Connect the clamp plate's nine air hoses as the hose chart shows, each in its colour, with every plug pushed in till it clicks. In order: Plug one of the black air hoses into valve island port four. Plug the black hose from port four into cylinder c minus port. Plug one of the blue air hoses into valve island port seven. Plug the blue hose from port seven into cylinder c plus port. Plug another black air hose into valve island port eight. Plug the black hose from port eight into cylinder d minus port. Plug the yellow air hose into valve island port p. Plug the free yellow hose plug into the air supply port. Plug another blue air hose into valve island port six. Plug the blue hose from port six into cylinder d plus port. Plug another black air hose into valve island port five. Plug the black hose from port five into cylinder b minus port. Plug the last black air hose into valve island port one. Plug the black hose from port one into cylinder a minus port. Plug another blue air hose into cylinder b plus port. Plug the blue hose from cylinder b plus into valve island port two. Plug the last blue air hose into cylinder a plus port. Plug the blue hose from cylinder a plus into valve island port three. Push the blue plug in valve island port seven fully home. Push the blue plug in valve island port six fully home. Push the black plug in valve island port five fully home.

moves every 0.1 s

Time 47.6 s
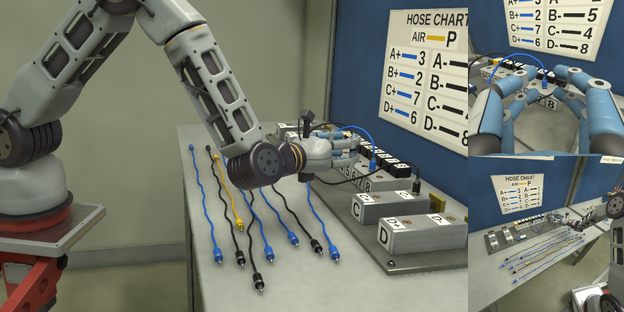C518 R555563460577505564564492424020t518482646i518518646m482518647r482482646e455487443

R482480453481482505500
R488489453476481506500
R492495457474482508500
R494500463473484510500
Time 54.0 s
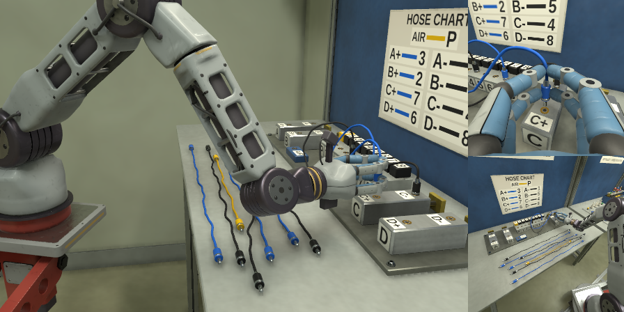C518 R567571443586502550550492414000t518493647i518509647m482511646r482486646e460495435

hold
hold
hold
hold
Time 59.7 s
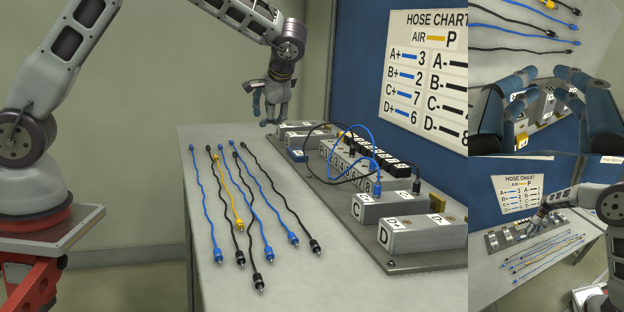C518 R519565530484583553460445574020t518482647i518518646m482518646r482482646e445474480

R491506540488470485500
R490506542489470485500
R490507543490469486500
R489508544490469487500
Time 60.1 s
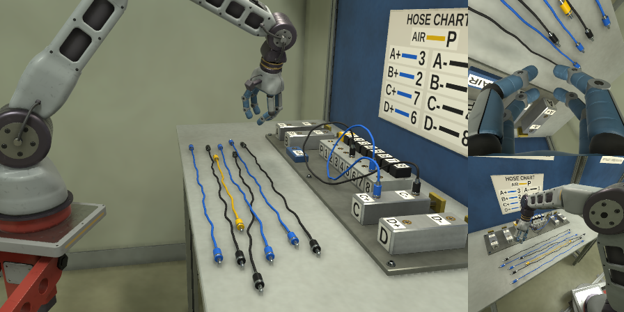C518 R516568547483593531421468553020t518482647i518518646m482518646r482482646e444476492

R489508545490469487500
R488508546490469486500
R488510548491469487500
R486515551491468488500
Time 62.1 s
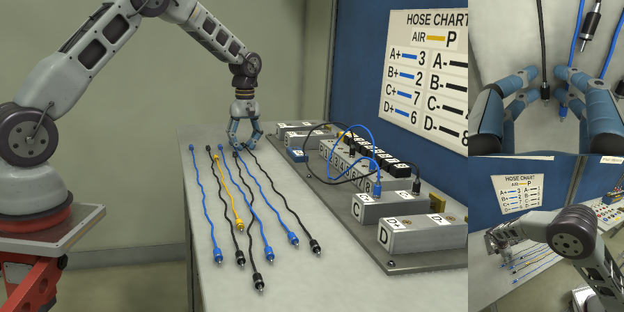C518 R507597570500600499403499474019t518482647i518518646m482518646r482483646e444487519

hold
Rt500501500i500499500m500499500r500501500
Rt500505500i500495500m500496500r500504500
hold
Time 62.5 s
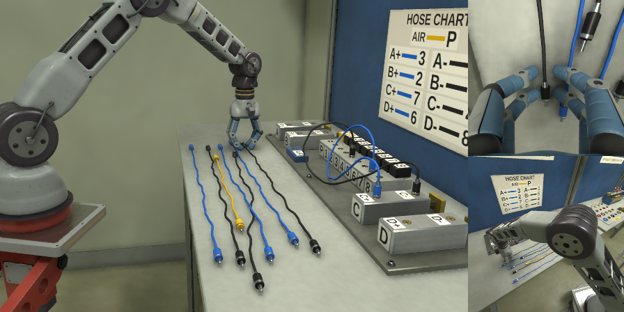C518 R507597570500600499403500475015t518485647i518516646m482516646r482484646e444487519

Rt500505500m500496500
Rt500505500i500495500m500496500r500504500
Rt500505500m500499500r500501500
Rt500505500i500495500m500501500r500499500
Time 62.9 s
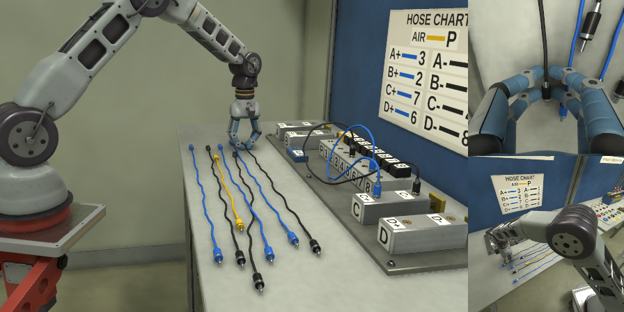C518 R507597570500600499403500474004t518491647i518511646m482515646r482486646e444487519

Rt500505500i500495500
Rt500505500i500495500
Rt500506499i500494499
Rt500507499i500493499
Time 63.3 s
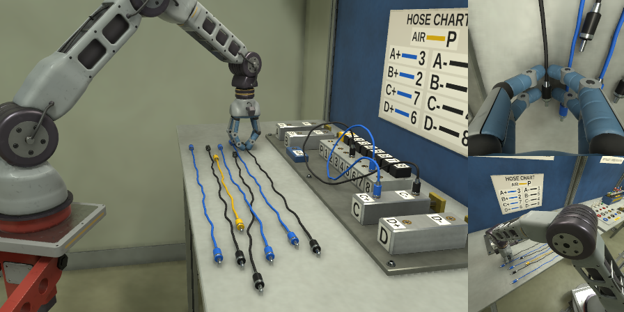C518 R507597570500600498403500475002t518492648i518510648m482516646r482485646e443487519

R499503500500500500500t500506497i500493497m500495499r500505499
Rt500510495i500486494m500489496r500511496
Rt500515492i500480490m500483493r500517493
R500502500i500480490
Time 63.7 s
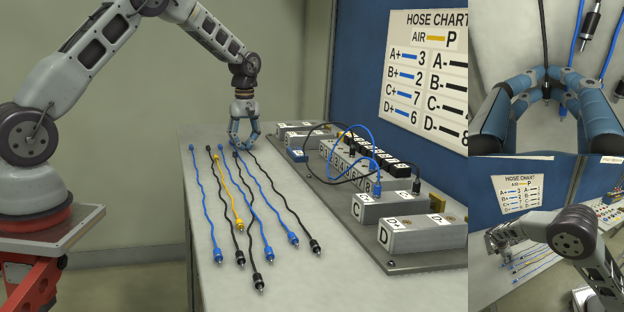C518 R507597570500600498403500474001t518492647i518509647m482513646r482488646e443487519

hold
hold
hold
R500488498500501500500
R501472494502504500500
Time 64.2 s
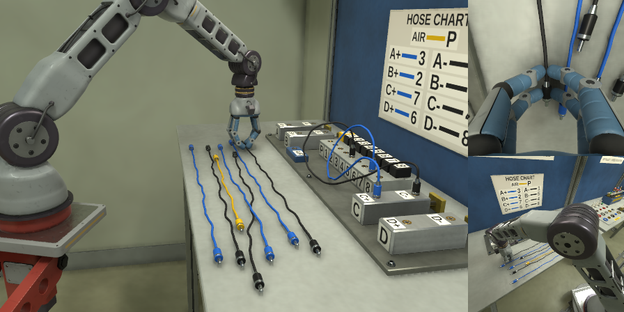C518 R507594570500600498403500476001t518492647i518509647m482513646r482488646e443487519

R503456485507513502500
R504451477512524505500
R506456468513531507500
R507467462512532509500
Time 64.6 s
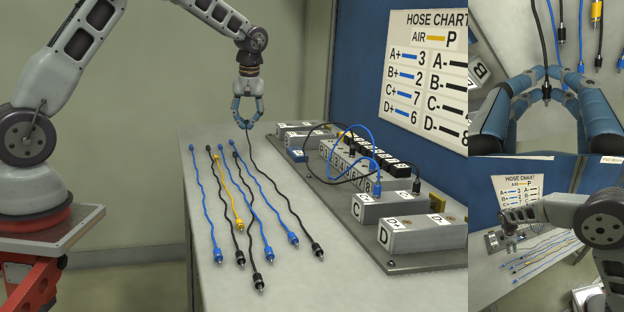C518 R508576560496599515401494510001t518492647i518509647m482513646r482488646e438476506

R508480459511532511500
R508487458511532512500
R507492459510531513500
R507493459510531513500
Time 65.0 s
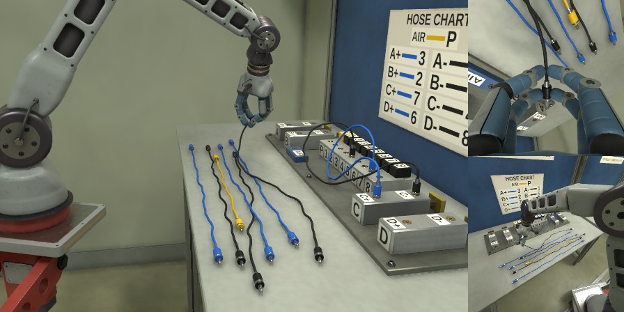C518 R511570543491594533418474551001t518492647i518509647m482513646r482488646e437471492

R507496461510531514500
R506496462510531514500
R506496463511530514500
R506495463511530514500
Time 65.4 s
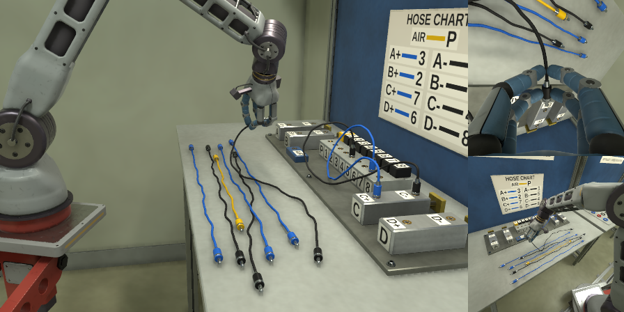C518 R514568528492585552455450574001t518492647i518509647m482513646r482488645e437469481

R506497464512530515500
R505496465512530515500
R505497465512530514500
R504496465513529514500
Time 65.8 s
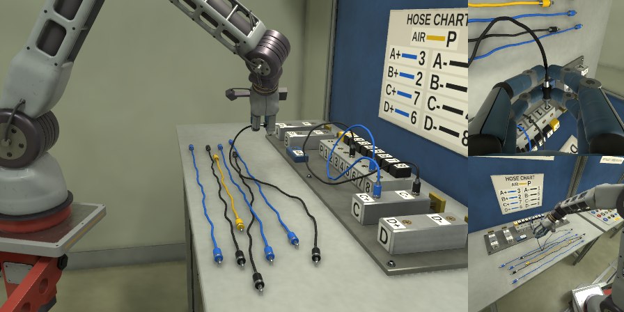C518 R516566513502574568501432574001t518493647i518509647m482513646r482488645e436468471

R504497465514529515500
R504497465514529515500
R504497465515528515500
R504496465516528514500
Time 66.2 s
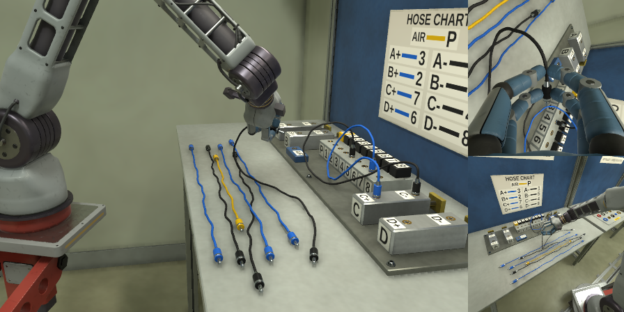C518 R518564499518560578543424548001t518493647i518509647m482513646r482488645e435467463

R504497466516528514500
R504496466517528514500
R505496465518527514500
R507496464518527513500t500513494i500483492m500487495r500512495
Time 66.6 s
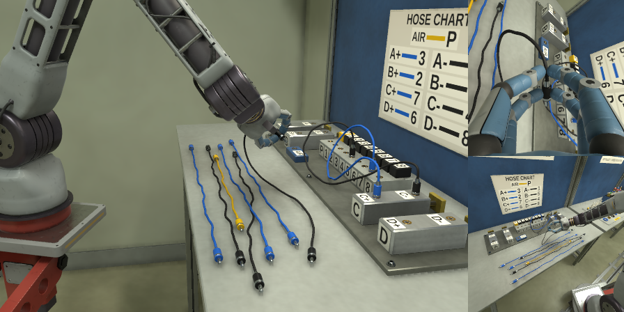C518 R521562485539545580570429506001t518493647i518509647m482513646r482488645e432467456

R511497464519527512500t500509496i500488495m500493498r500506498
R517498465521526512500
R526499467522525511500
R536501471524524510500t500510496i500487495m500491497r500508497
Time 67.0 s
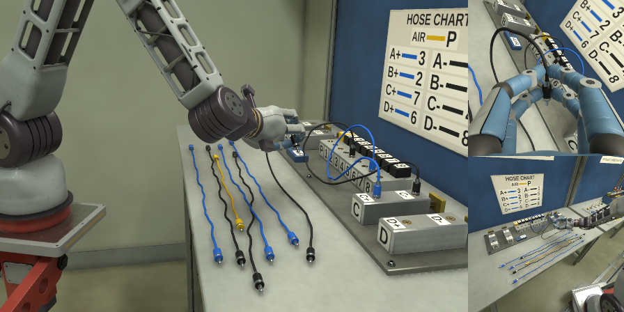C518 R530560470562531572574447459001t518492648i518509647m482514646r482488646e434469449

R548503479526522509500t500511495i500486494m500490496r500509496
R557505486527520508500t500510496i500488495m500492497r500507497
R562506492526518506500t500509496m500493497
R564508497525515504500t500510496i500487495m500491497
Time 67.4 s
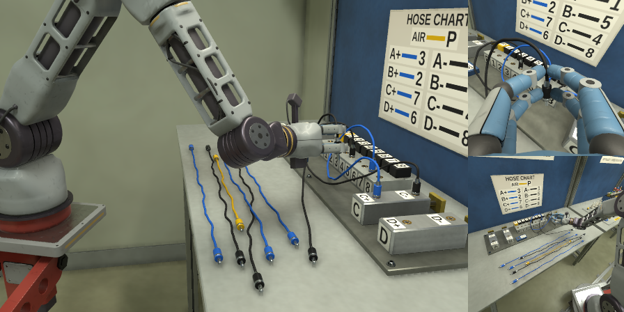C518 R555562464578513561563478425001t518492648i518510647m482513646r482488646e448479446

R562513505522512502500t500511495i500485494m500490496r500509497
R557518513519508501500t500512495i500484493m500489496r500510496
R544521517511504500500t500513494i500483492m500487495r500512495
R529521516504502500500t500512495i500484493m500489496r500510496
